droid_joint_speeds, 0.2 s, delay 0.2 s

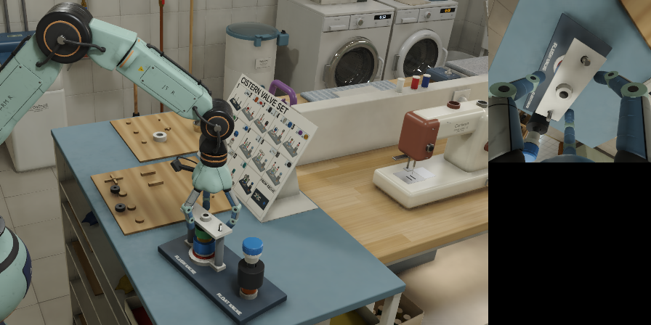R joints 18 28 93 1 55 -36, 488 -165 130, -4 0 -100, 96 29 -4, 85, tips 0 -50 147, 43 25 146, -44 25 146. Torso joints 300. Base. Camera 73 -1218 902, 37 79 -48, 92 -39 6

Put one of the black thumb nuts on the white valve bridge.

[0.01, -0.12, 0.02, 0.03, 0.02, -0.03, 0.43, 0.000, 0.010, 0.000, -0.016, -0.008, 0.000, 0.016, -0.006, 0.000, 0.000, 0.000, 0.000, 0.00]
